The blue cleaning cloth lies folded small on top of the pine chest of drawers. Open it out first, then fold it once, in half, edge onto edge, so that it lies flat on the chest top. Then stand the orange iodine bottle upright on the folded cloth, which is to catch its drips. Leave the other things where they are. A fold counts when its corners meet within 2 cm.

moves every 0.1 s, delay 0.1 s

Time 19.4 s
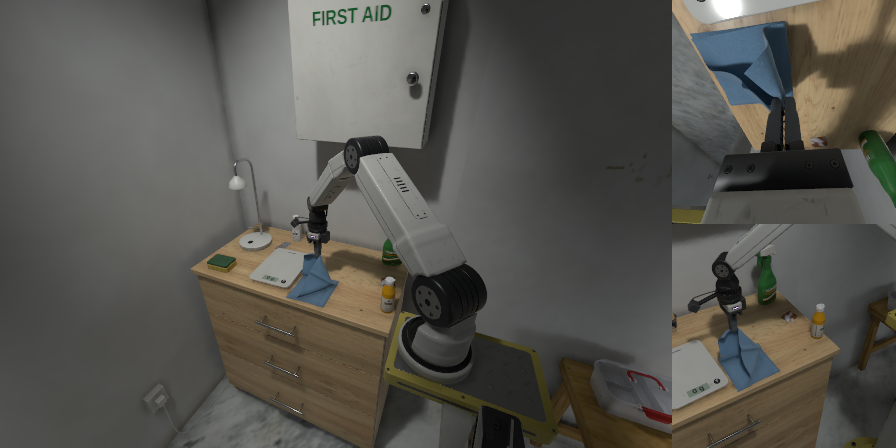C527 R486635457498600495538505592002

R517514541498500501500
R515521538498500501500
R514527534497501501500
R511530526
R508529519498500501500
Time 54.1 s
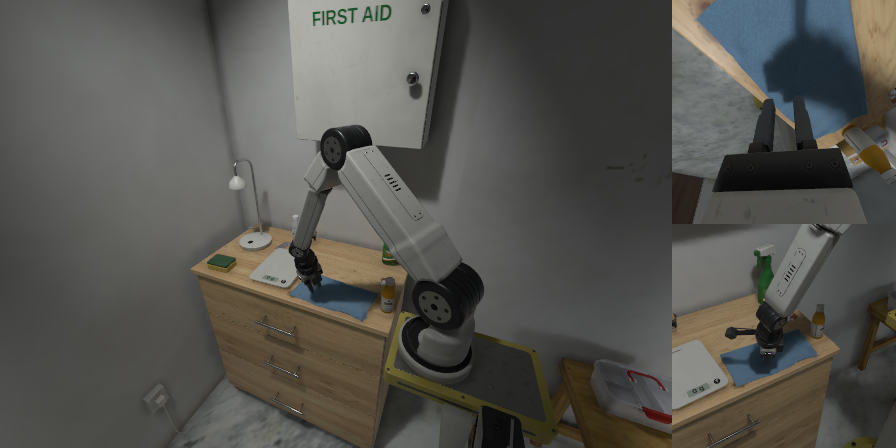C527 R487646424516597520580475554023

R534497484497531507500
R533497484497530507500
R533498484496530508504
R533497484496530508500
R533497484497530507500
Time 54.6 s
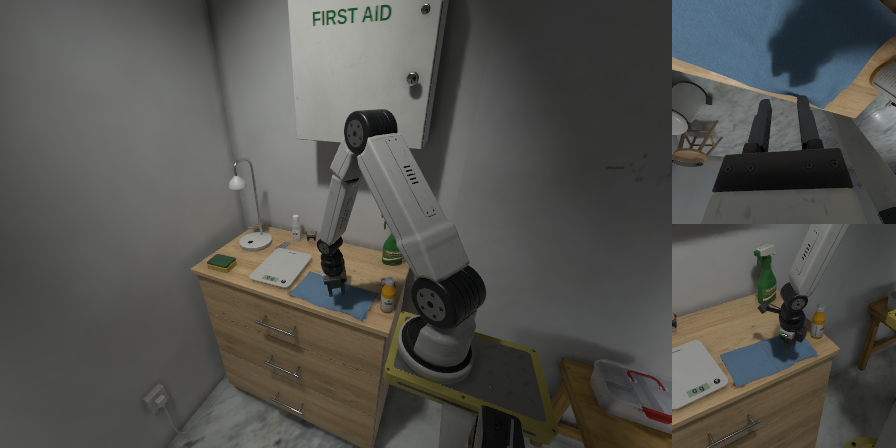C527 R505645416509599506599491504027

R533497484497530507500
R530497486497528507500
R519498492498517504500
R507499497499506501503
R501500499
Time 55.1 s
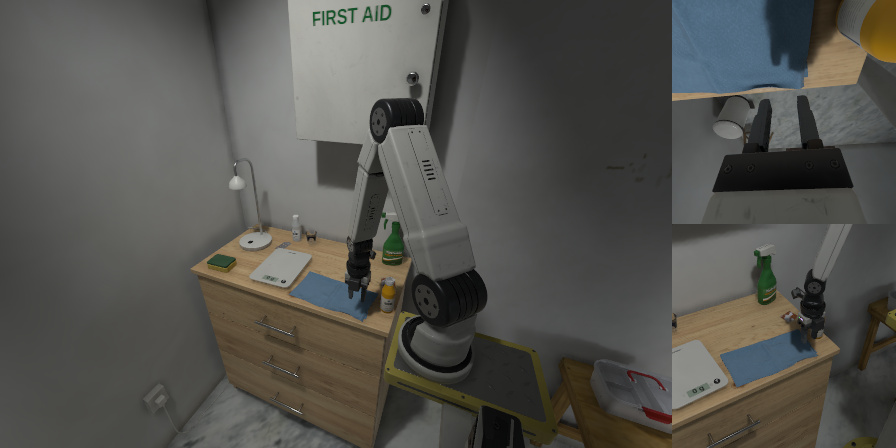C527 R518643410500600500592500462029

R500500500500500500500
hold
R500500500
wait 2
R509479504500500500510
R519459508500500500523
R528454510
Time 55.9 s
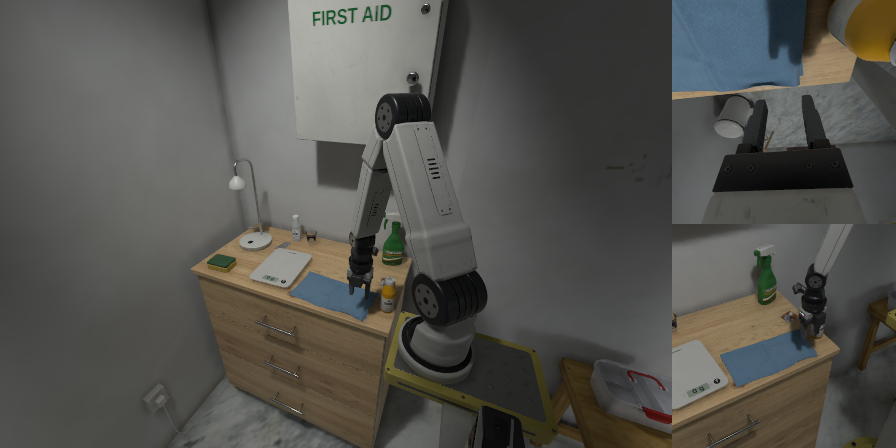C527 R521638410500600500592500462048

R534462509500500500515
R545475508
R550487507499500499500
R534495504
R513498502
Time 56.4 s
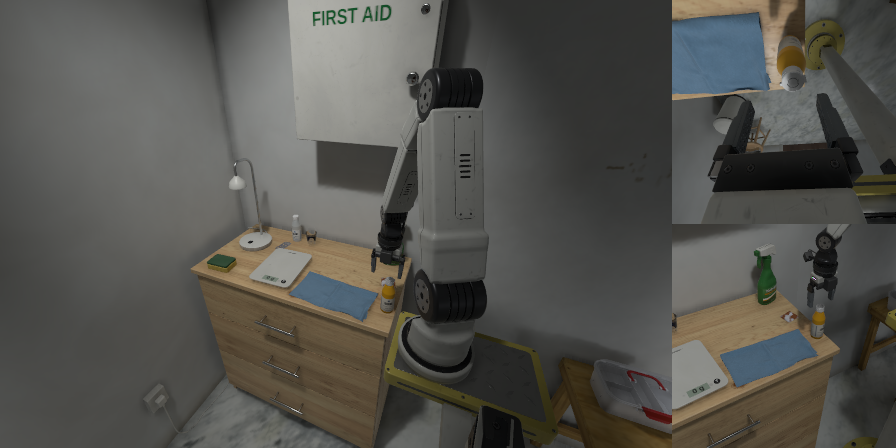C527 R541623415500600499592500461068

hold
R500500500500500500500
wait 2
R500514502
R501529503
R501535502
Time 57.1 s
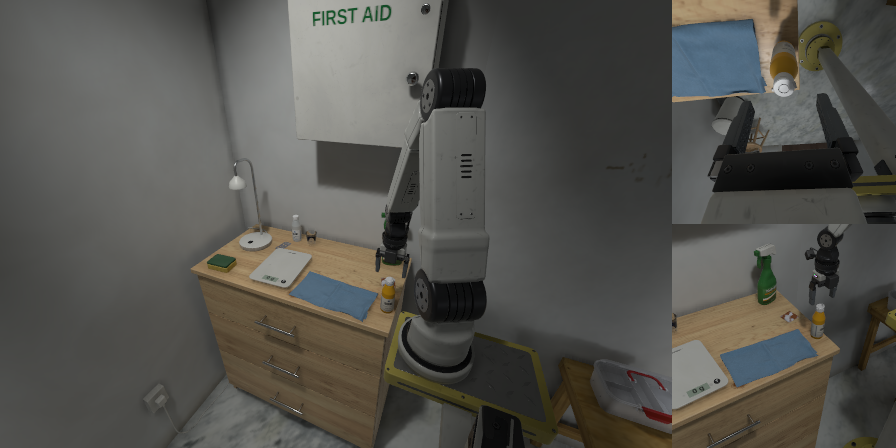C527 R543625415500600499592500462068

R501533500
R500532500
R500530500
R500519500
R500507500
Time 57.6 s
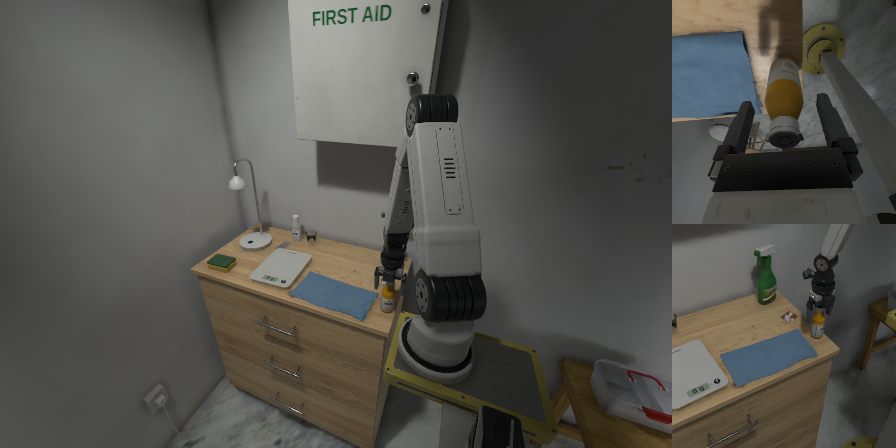C527 R543642415500600499592500462068

hold
hold
R500500499500500500493
hold
R500500500500500500493
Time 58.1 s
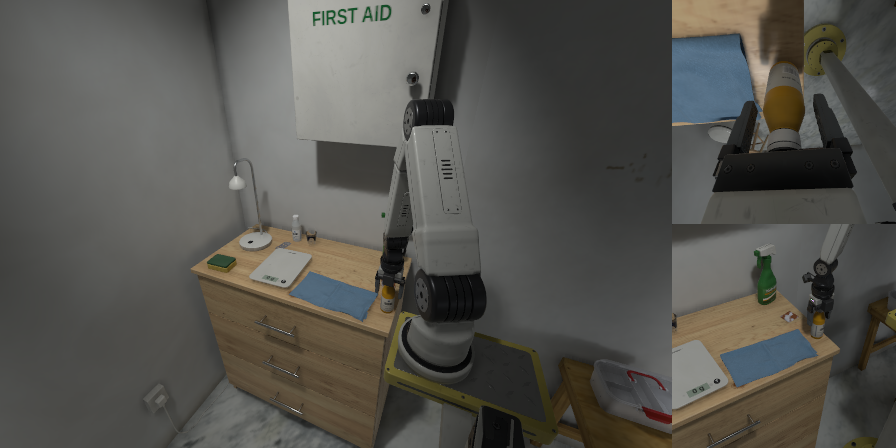C527 R543644415500600499592500462061

hold
R500500500500500500493
hold
R500500500500500500493
hold
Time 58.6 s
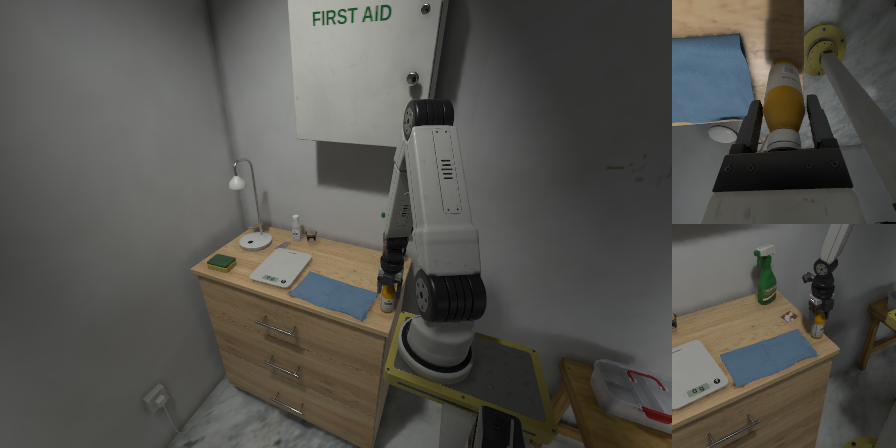C527 R543644415500600499592500462041

R500500500500500500493
hold
hold
R500500500500500500504
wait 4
R498489501
R494481503
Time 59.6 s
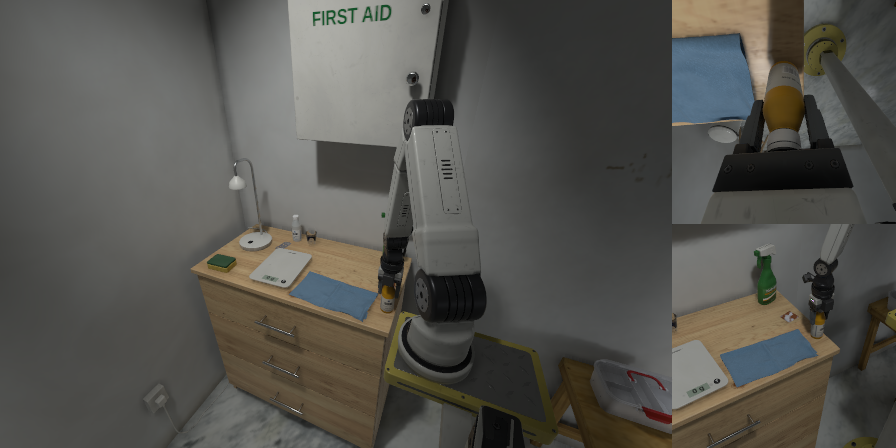C527 R543644415500600499592500462041

R480484508
R466493514
R458498517
R457500517
R457500517
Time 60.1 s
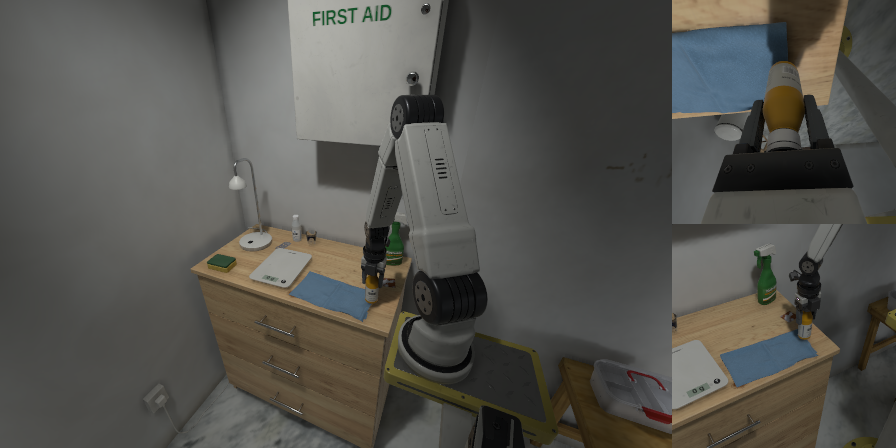C527 R528639421500600499592499462041

R457500517
R458500517
R461502515
R475507510
R489511505
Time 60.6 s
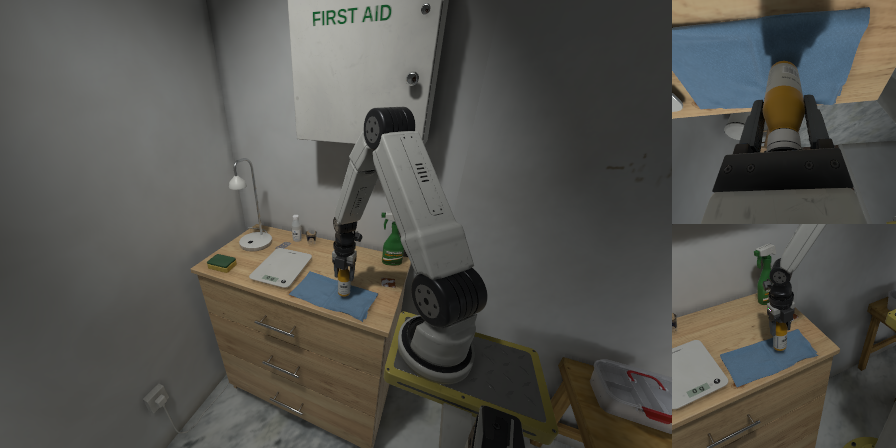C527 R507639430500600499592499462041

R498511501
R500509500
hold
hold
hold
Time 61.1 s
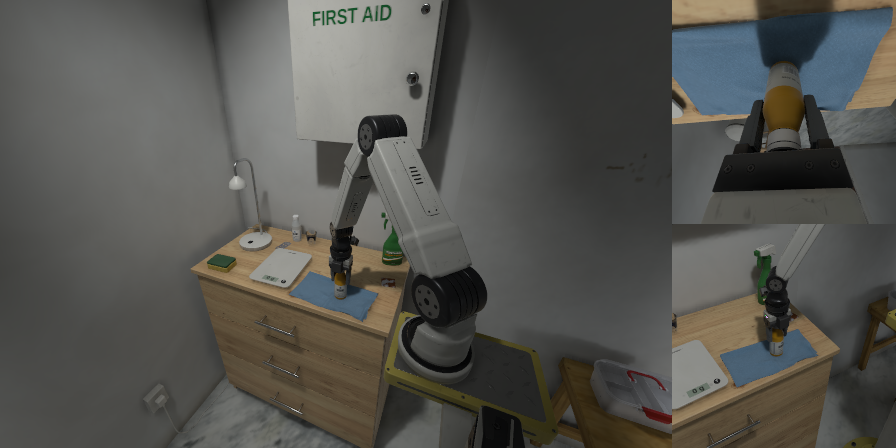C527 R506644430500600499592500462041

R500500500500500500525
hold
hold
hold
R500490500
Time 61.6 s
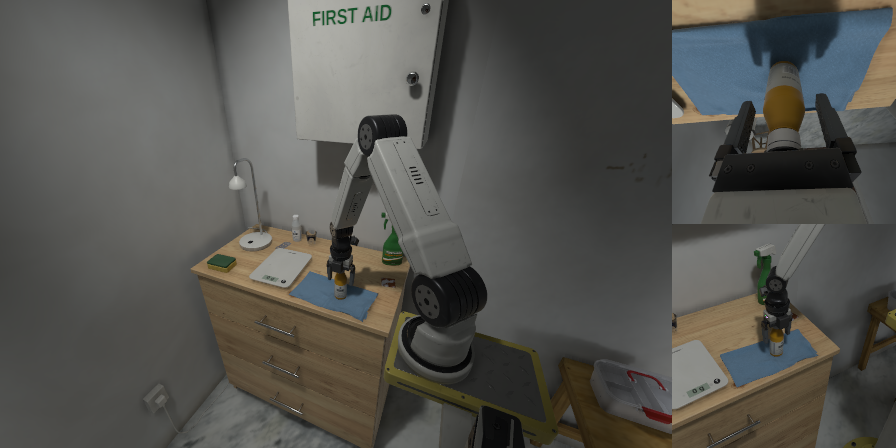C527 R506644431500600499592500462066

R500471500
R500457499
R499453498
R495458491
R489465480
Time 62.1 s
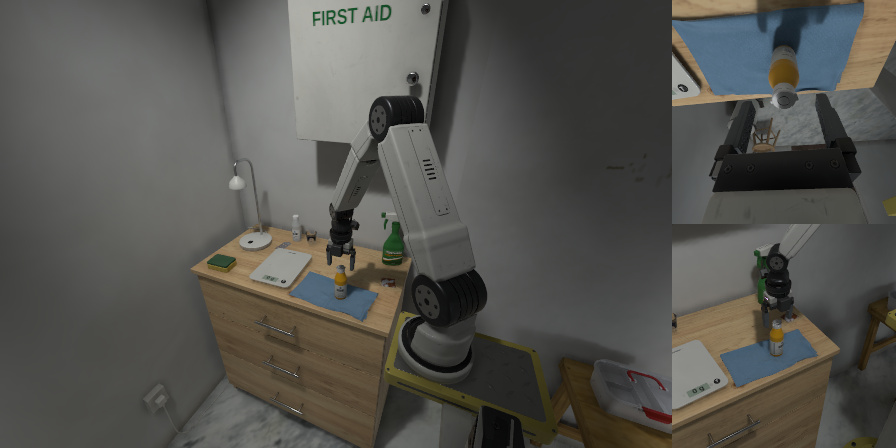C527 R505626430500600500592500462066

R484470472
R481473468
R484480474
R492490487
hold
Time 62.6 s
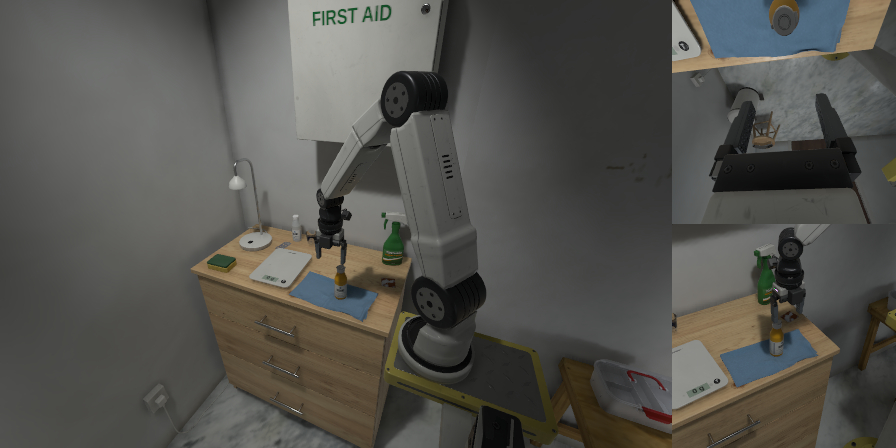C527 R498612417500600500592500462066

R500500500
hold
hold
hold
hold
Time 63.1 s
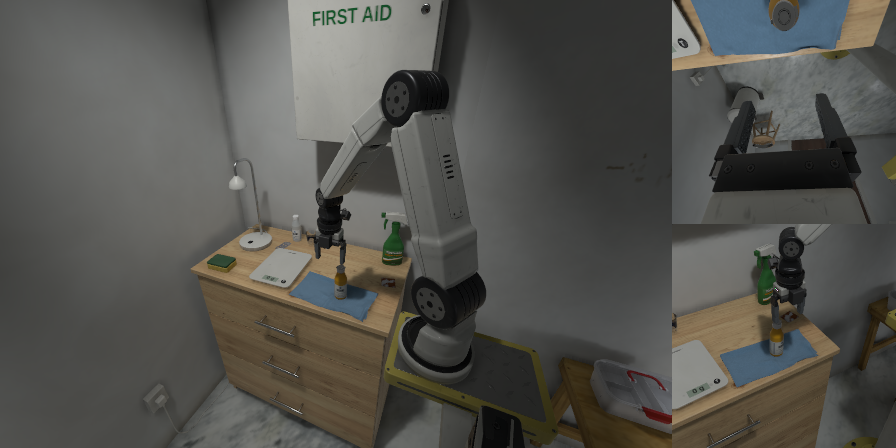C527 R497612416500600499592500462066

hold
hold
hold
hold
hold
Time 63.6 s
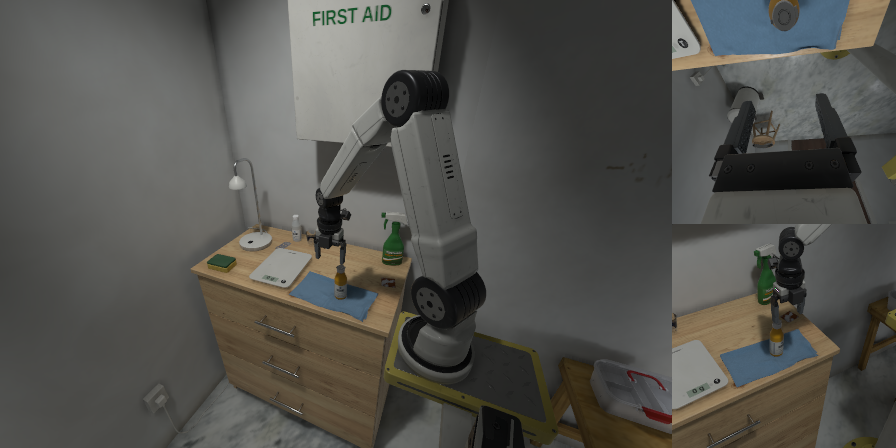C527 R497612416500600499592500462066

done
